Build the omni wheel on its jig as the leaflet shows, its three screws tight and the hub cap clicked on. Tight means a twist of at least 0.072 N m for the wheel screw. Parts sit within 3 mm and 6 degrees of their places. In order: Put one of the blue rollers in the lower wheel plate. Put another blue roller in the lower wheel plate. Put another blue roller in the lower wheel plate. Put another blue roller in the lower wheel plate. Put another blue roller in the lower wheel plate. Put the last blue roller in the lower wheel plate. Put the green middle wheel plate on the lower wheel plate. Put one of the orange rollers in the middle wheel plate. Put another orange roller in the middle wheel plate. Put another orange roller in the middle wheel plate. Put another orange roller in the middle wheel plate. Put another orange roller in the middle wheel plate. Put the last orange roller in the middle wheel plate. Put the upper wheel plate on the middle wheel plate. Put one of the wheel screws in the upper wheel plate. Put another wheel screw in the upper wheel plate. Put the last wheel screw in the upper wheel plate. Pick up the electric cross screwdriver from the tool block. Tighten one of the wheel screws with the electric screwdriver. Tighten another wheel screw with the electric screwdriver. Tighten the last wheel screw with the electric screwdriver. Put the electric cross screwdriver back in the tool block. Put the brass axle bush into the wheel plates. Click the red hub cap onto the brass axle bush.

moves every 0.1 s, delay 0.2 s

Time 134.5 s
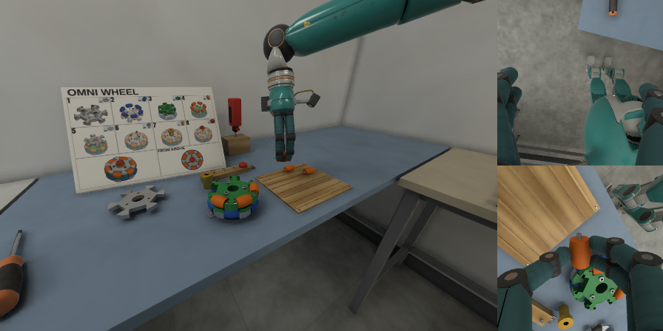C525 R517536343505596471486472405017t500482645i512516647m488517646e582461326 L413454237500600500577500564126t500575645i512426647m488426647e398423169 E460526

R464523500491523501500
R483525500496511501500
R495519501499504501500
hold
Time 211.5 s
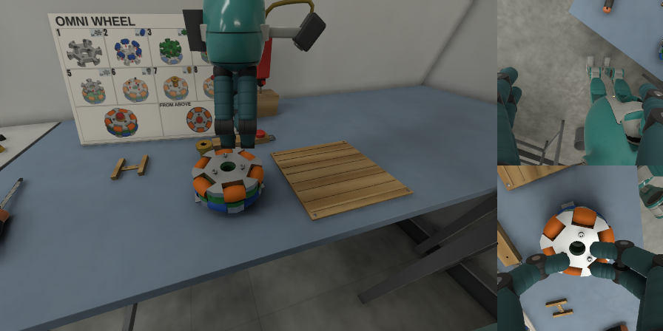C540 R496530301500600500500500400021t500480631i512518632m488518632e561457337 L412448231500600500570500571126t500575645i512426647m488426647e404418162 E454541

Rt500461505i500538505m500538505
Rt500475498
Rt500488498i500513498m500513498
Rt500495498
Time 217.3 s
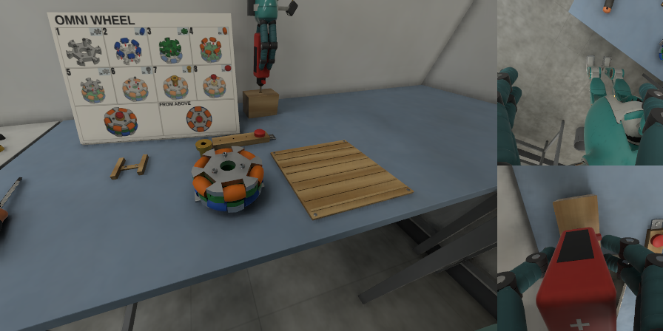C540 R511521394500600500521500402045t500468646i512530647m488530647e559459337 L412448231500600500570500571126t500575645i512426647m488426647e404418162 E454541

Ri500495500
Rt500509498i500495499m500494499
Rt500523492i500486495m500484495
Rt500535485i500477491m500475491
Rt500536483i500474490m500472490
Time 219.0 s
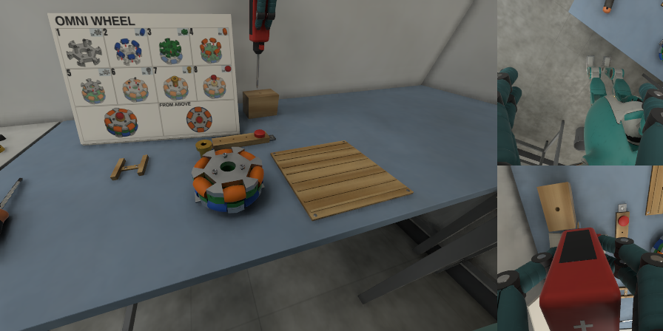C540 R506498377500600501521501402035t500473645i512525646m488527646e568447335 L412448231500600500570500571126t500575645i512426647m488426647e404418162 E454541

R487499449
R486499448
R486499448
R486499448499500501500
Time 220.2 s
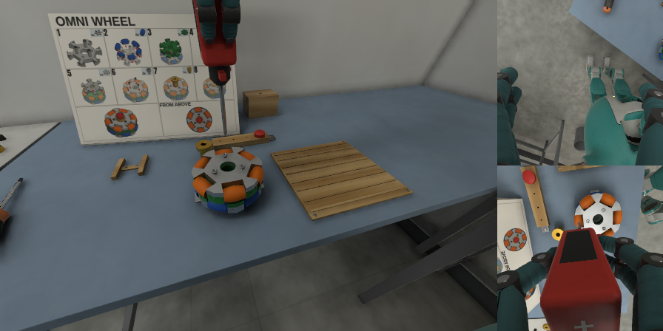C540 R490500312499600501521502402035t500474645i512525647m488527646e561444335 L412449231500600500570500571126t500575645i512426647m488426647e404418162 E454541

R500501499
hold
hold
R501501499t500534485i500472489
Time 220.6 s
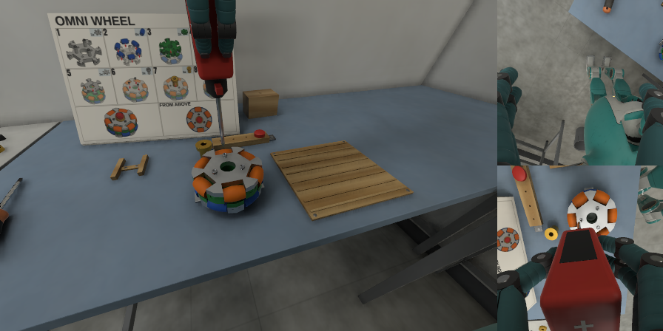C540 R489502309499600501521501402035t500474645i512525647m488527646e560445335 L412448231500600500570500571126t500575645i512426647m488426647e404418162 E454541

R502504497
R502505498
R501505499
R500504500
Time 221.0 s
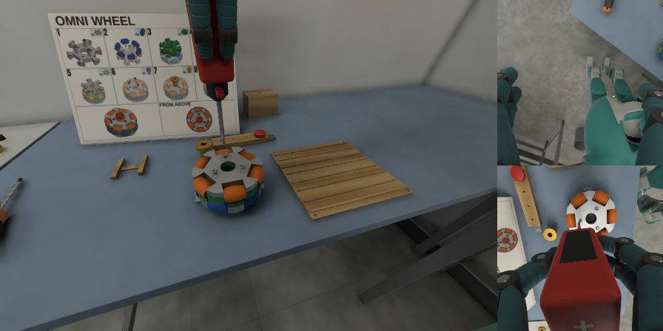C540 R490503308499600501521501402035t500474645i512525647m488527646e560445335 L412448231500600500570500571126t500575645i512426647m488426647e404418162 E454541

R500503500
R500503500
R500503500
R500503500
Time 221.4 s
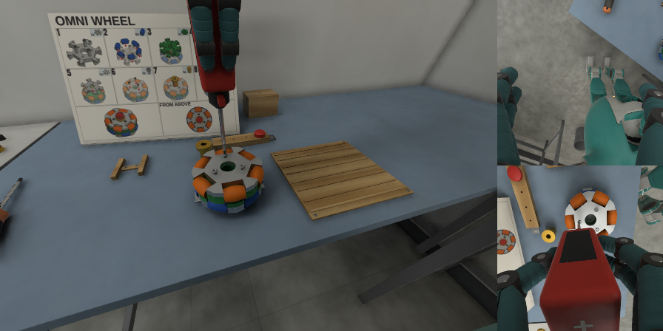C540 R490506308499600501521501402035t500474645i512525646m488527646e560446335 L412448231500600500570500571126t500575645i512426647m488426647e404418162 E454541

R500505500
hold
hold
hold
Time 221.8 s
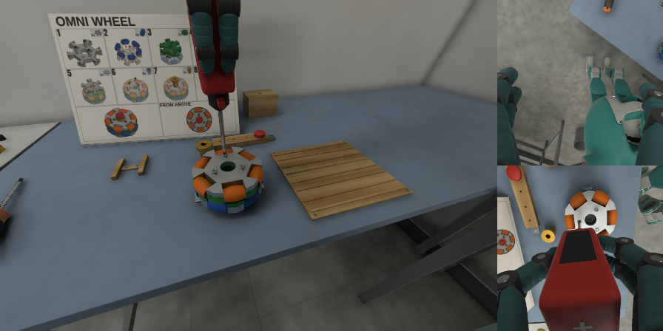C540 R490506308499600501521501402035t500474645i512525646m488527646e560447336 L412449231500600500570500571126t500575645i512426647m488426647e404418162 E454541

R500505500500500500500
hold
R501505500
hold
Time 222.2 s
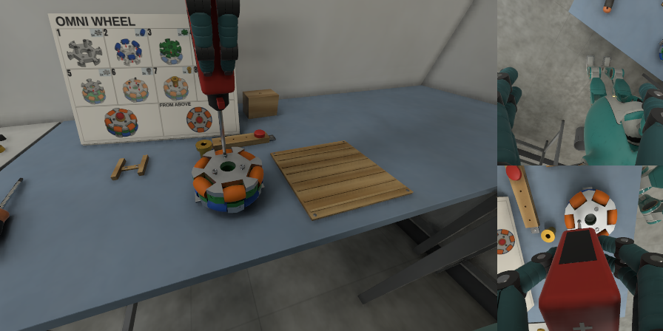C540 R490506308499600501521501402035t500474645i512525646m488527646e560447336 L412449231500600500570500571126t500575645i512426647m488426647e404418162 E454541

hold
hold
R500505501
hold
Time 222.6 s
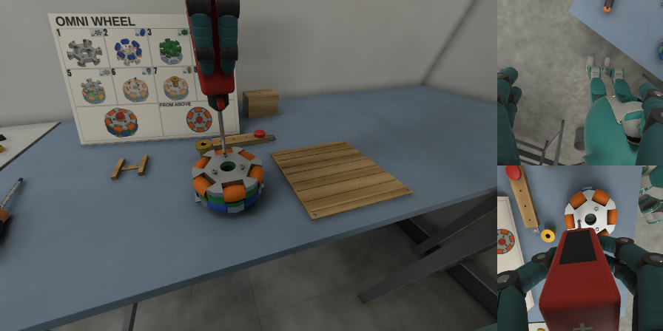C540 R490506308498600501521501402035t500474645i512525646m488527646e560447336 L412449231500600500570500571126t500575645i512426647m488426647e404418162 E454541

R501505500
hold
R501505500
hold
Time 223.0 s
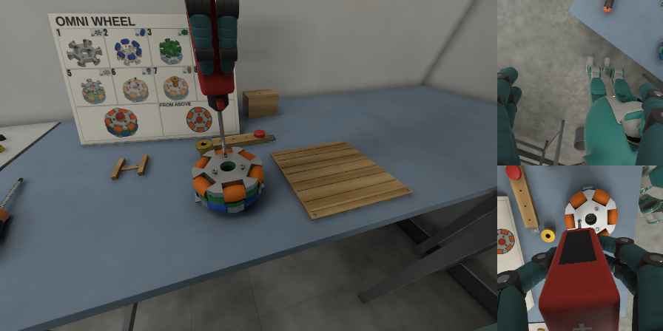C540 R490507308499600501521501402035t500474645i512525646m488527646e560447336 L412448231500600500570500571126t500575645i512426647m488426647e404418162 E454541

hold
R501505501
hold
hold
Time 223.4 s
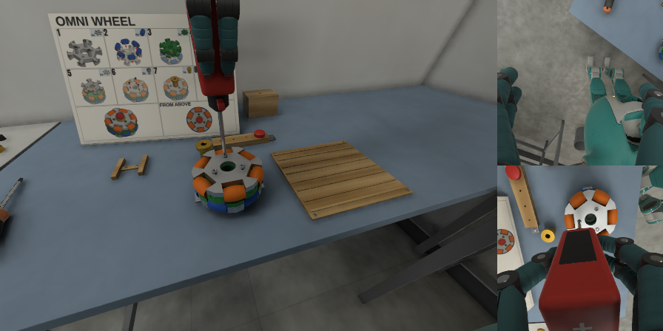C540 R490507308498600501521501402035t500474645i512525646m488527646e560447336 L412448231500600500570500571126t500575645i512426647m488426647e404418162 E454541

R501506500
hold
hold
hold
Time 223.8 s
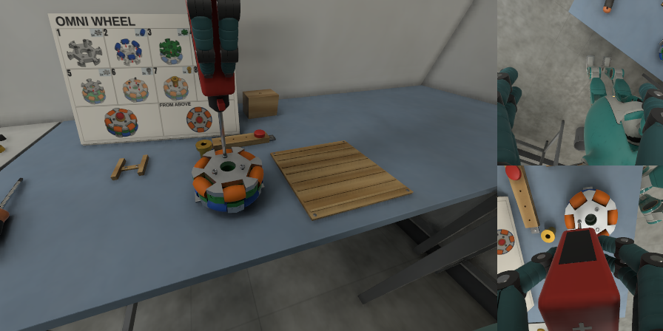C540 R490507308498600501521501402035t500474645i512525646m488527646e560447336 L412448231500600500570500571126t500575645i512426647m488426647e404418162 E454541

hold
R500505500
hold
hold
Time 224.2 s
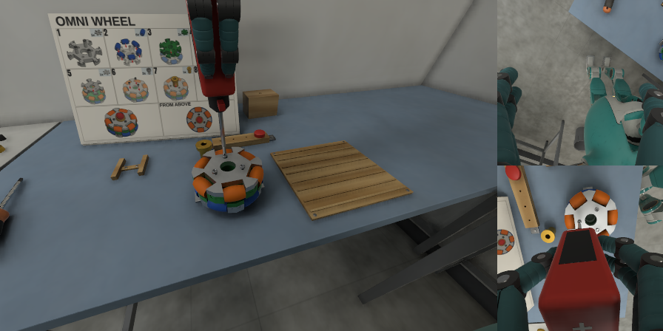C540 R490507308498600501521501402035t500474645i512525646m488527646e560447336 L412448231500600500570500571126t500575645i512426647m488426647e404418162 E454541

hold
R501506500
hold
hold
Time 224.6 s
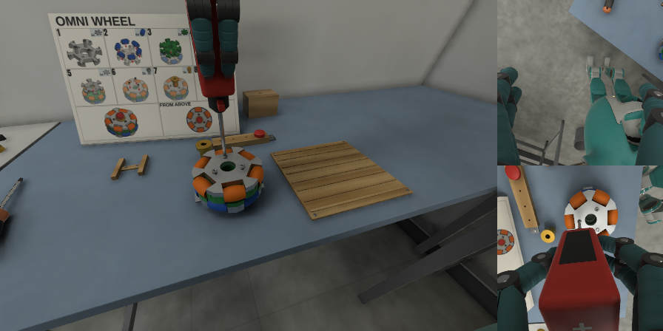C540 R490507308499600501521501402035t500474645i512525646m488527646e560447336 L412448231500600500570500571126t500575645i512426647m488426647e404418162 E454541

hold
Rt500534484i500473490
hold
hold
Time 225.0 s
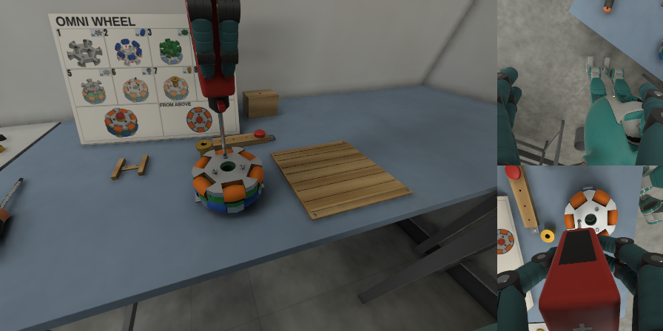C540 R490507308498600501521501402035t500473645i512525646m488527646e560447336 L412448231500600500570500571126t500575645i512426647m488426647e404418162 E454541

hold
R500506501
R501507501
R501507500
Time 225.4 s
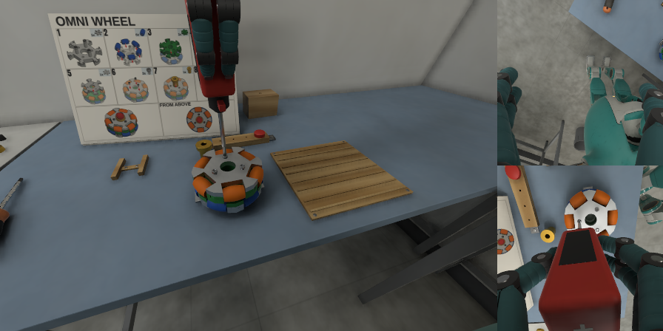C540 R490507308498600501521501402035t500474645i512525646m488527646e560447336 L412448231500600500570500571126t500575645i512426647m488426647e404418162 E454541

hold
hold
hold
hold
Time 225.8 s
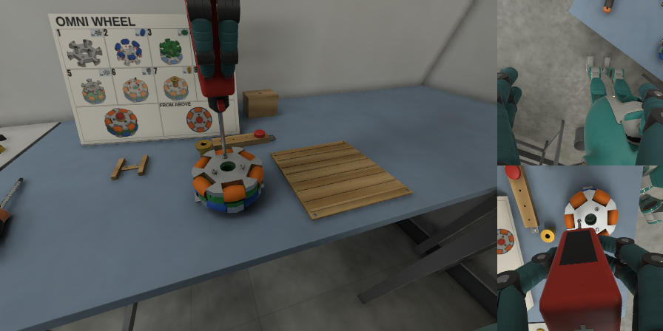C540 R490507308498600501521501402035t500474645i512525646m488527646e560447336 L412448231500600500570500571126t500575645i512426647m488426647e404418162 E454541

hold
hold
hold
R501507501
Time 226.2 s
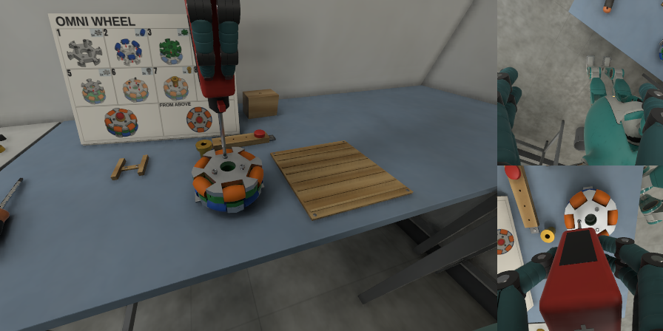C540 R490507308498600501521501402035t500474645i512525646m488527646e560447336 L412448231500600500570500571126t500575645i512426647m488426647e404418162 E454541

hold
hold
hold
hold
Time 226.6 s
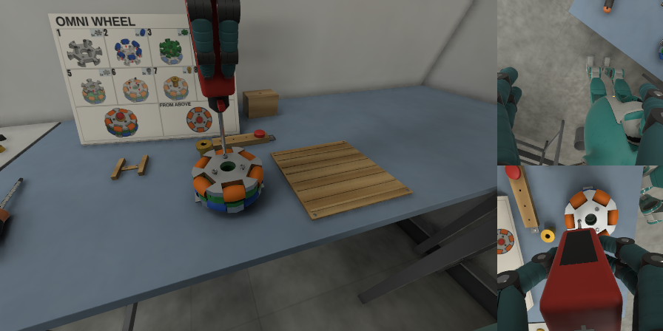C540 R490507308498600501521501402035t500474645i512526646m488527646e560447336 L412448231500600500570500571126t500575645i512426647m488426647e404418162 E454541

hold
hold
hold
hold
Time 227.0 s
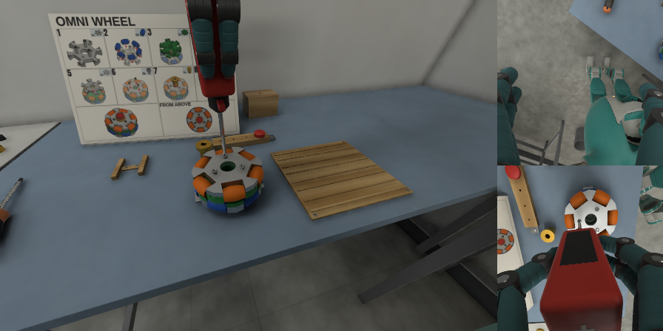C540 R490507308498600501521501402035t500474645i512526646m488527646e560447336 L412448231500600500570500571126t500575645i512426647m488426647e404418162 E454541

R501499500
R501492500
R502485498
R506482493
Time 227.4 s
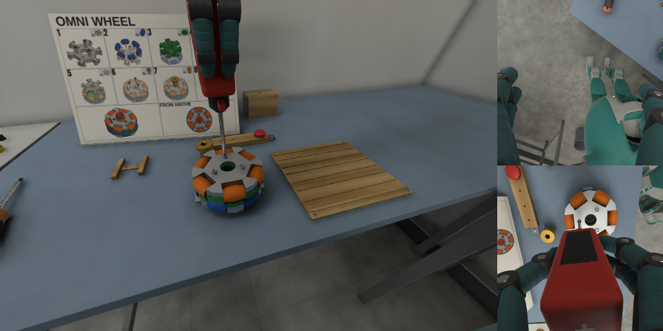C540 R490507308499600501521501402035t500474645i512526646m488527646e560447336 L412448231500600500570500571126t500575645i512426647m488426647e404418162 E454541

R514489486
R518496483
R515501485
R510502490
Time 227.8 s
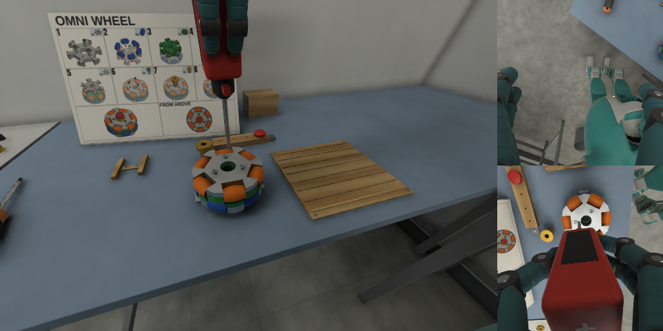C540 R493501305499600501521501402035t500474645i512526646m488527646e562444335 L412448230500600500570500571126t500575645i512426647m488426647e404418162 E454541

R505502495
hold
hold
hold
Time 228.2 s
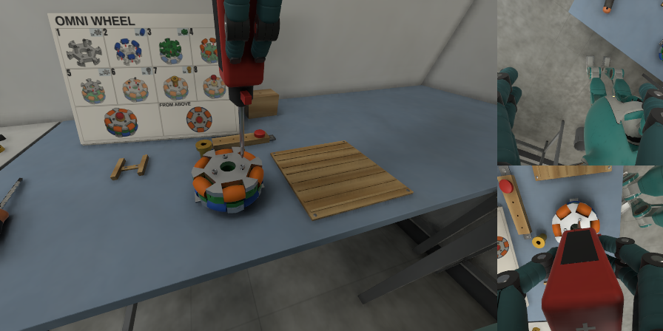C540 R498502300499600501521501402035t500474645i512526646m488527646e565444334 L412448231500600500570500571126t500575645i512426647m488426647e404418162 E454541

R499503501
R499506501
R499507500
R499505499
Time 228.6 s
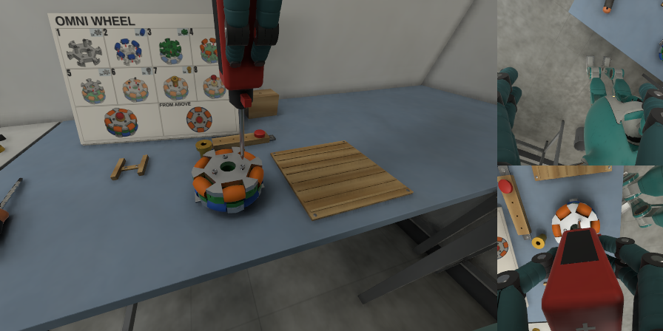C540 R498503301499600501521501402035t500474645i512526646m488527646e565444335 L412448231500600500570500571126t500575645i512426647m488426647e404418162 E454541

R500504499
R500504500
R500504500
R500504500e500499500
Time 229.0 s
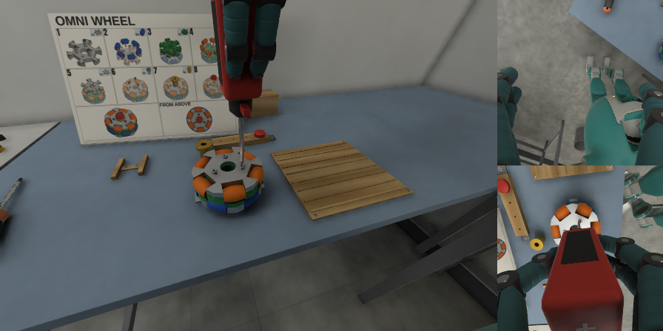C540 R498506300499600501521501402035t500474645i512526646m488527646e564445335 L412448231500600500570500571126t500575645i512426647m488426647e404418162 E454541

R500506500e500499500
R501507500
hold
R501507501
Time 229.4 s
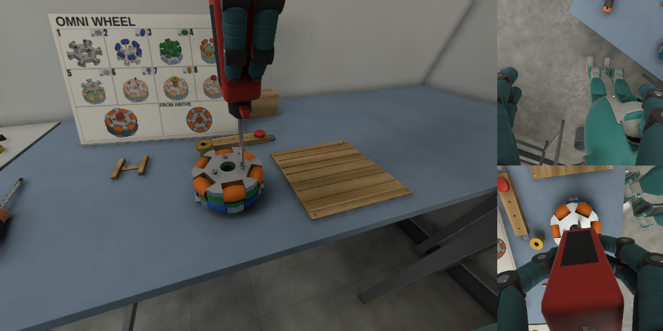C540 R497506300498600501521501402035t500474645i512526646m488528646e564445335 L412449231500600500570500571126t500575645i512426647m488426647e404418162 E454541

hold
hold
hold
R501506500
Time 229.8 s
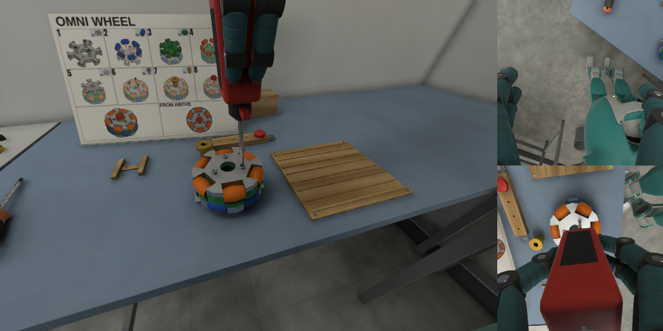C540 R497507300498600501521501402035t500474645i512526646m488528646e564445335 L412449231500600500570500571126t500575645i512426647m488426647e404418162 E454541

hold
hold
hold
hold
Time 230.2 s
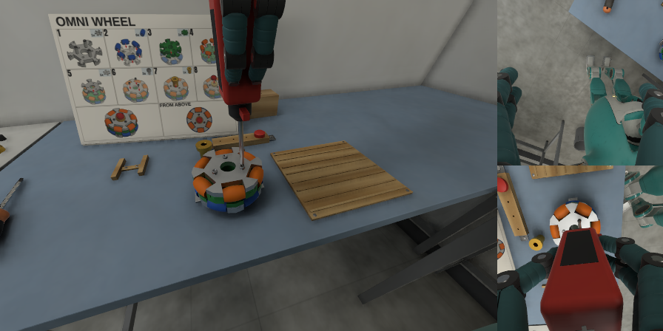C540 R497507300498600501521501402035t500474645i512526646m488528646e564445335 L412449231500600500570500571126t500575645i512426647m488426647e404418162 E454541

hold
hold
hold
R501506501
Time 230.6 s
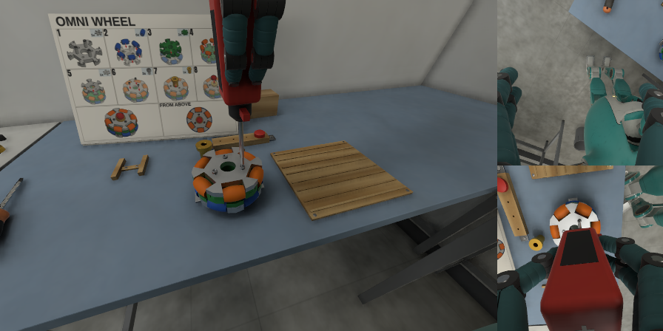C540 R497507300498600501521501402035t500474645i512526646m488528646e564445335 L412449231500600500570500571126t500575645i512426647m488426647e404418162 E454541

hold
hold
hold
hold
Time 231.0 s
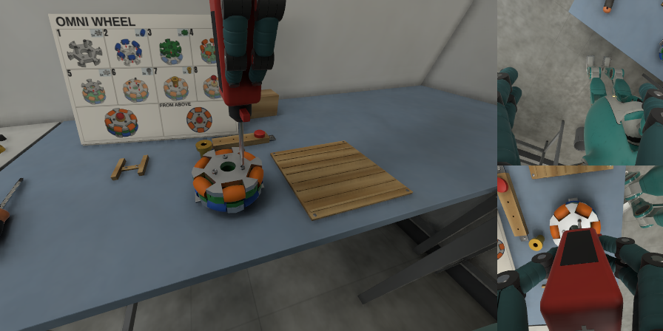C540 R497507300498600501521501402035t500474645i512526646m488528646e564445335 L412449231500600500570500571126t500575645i512426647m488426647e404418162 E454541

hold
hold
hold
R501505500
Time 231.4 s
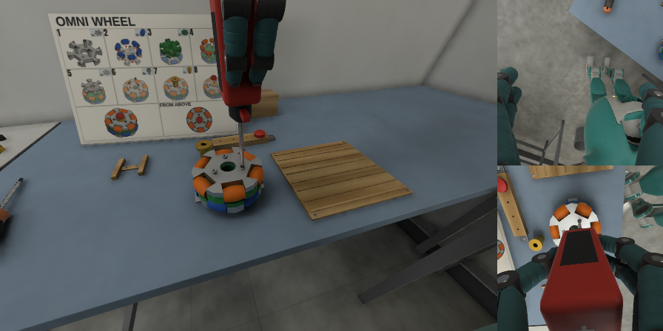C540 R497507300498600501521501402035t500474645i512526646m488528646e564445335 L412449231500600500570500571126t500575645i512426647m488426647e404418162 E454541

hold
R501505501
hold
hold
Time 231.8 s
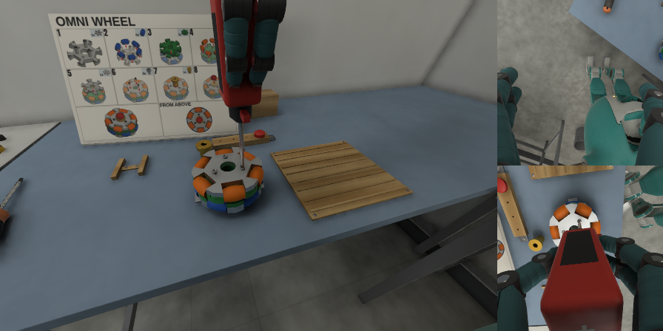C540 R497507300498600501521501402035t500474645i512526646m488528646e564445335 L412448231500600500570500571126t500575645i512426647m488426647e404418162 E454541

hold
R501505500
hold
hold
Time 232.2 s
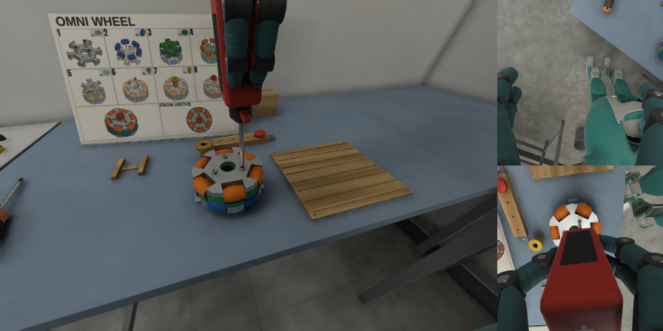C540 R498507300499600501521501402035t500474645i512526646m488528646e565445335 L412448231500600500570500571126t500575645i512426647m488426647e404418162 E454541

hold
hold
R501505501
hold
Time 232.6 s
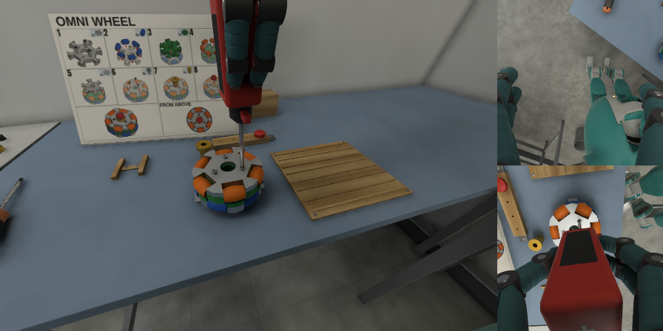C540 R498507300498600501521501402035t500474644i512526646m488528646e565446335 L412448231500600500570500571126t500575645i512426647m488426647e404418162 E454541

hold
R500506500
hold
R501506501
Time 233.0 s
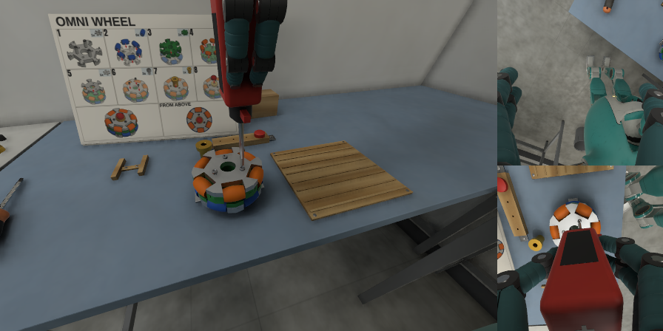C540 R498507300498600501521501402035t500474644i512526646m488528646e565445335 L412448231500600500570500571126t500575645i512426647m488426647e404418162 E454541

hold
R501507501
hold
hold
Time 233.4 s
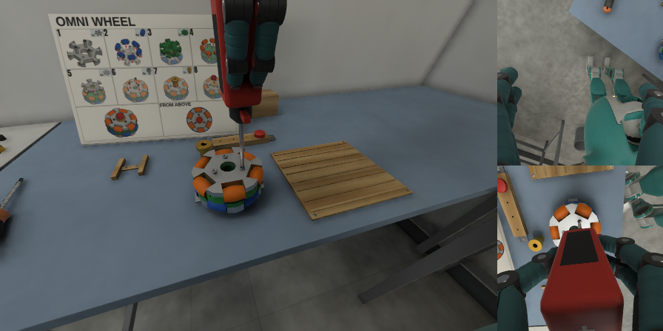C540 R497508300498600501521501402035t500474644i512526646m488528646e564446335 L412449231500600500570500571126t500575645i512426647m488426647e404418162 E454541

hold
hold
hold
hold
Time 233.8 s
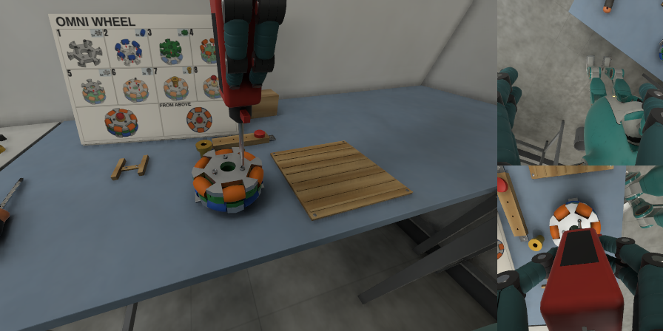C540 R497507300498600501521501402035t500474644i512526646m488528646e564446335 L412449231500600500570500571126t500575645i512426647m488426647e404418162 E454541

hold
hold
hold
hold
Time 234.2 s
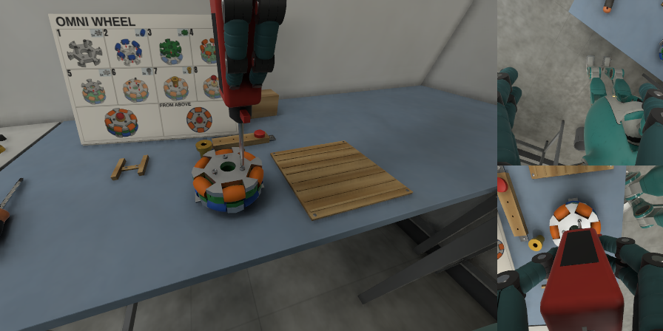C540 R497507300498600501521501402035t500475644i512526646m488528646e564446335 L412449231500600500570500571126t500575645i512426647m488426647e404418162 E454541

R501506501
hold
hold
hold
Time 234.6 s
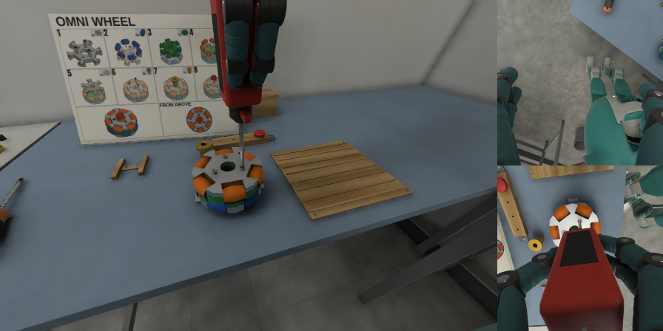C540 R497507300498600501521501402035t500475644i512526646m488528646e564446335 L412449231500600500570500571126t500575645i512426647m488426647e404418162 E454541

hold
hold
hold
R501498500
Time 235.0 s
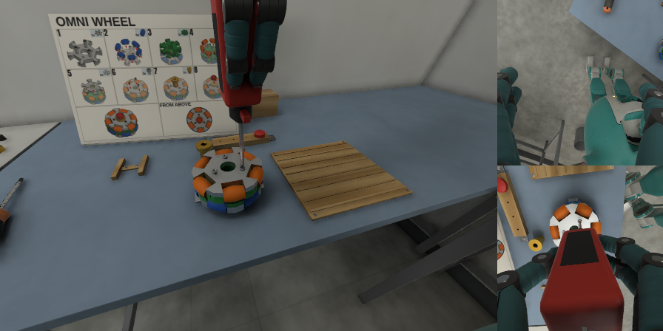C540 R498508301498600501521501402035t500475644i512526646m488528646e565446335 L412448231500600500570500571126t500575645i512426647m488426647e404418162 E454541

R500492500
R495486499
R489484497
R481489495
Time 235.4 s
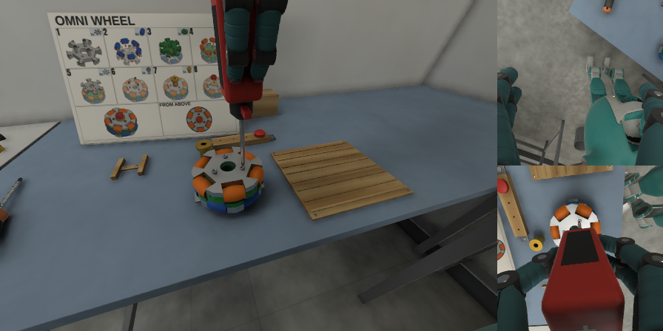C540 R497505300499600501521501402035t500475644i512526647m488528647e564445335 L412448231500600500570500571126t500575645i512426647m488426647e404418162 E454541

R477496493
R480501494
R487502497
R495501499
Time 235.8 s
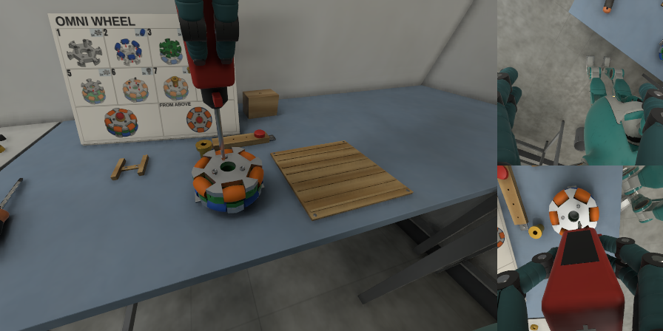C540 R489502298499600501521501402035t500475644i512526647m488528647e556444335 L412448231500600500570500571126t500575645i512426647m488426647e404418162 E454541

R499500499
hold
hold
hold
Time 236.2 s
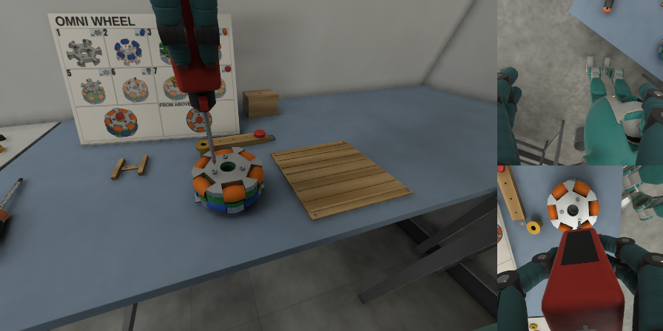C540 R487502297499600501521501402035t500475644i512526647m488528647e552445335 L412448231500600500570500571126t500575645i512426647m488426647e404418162 E454541

hold
R499503501
R499506502
R499506501
R499504500
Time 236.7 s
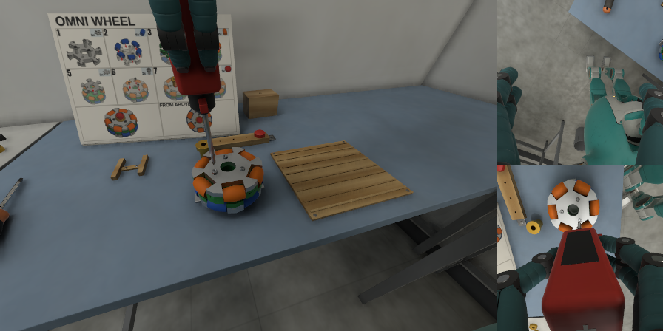C540 R487504298499600501521501402035t500475644i512526647m488528647e552445335 L412448231500600500570500571126t500575645i512426647m488426647e404418162 E454541

R500504500
R500504500
R500504500
R500505500
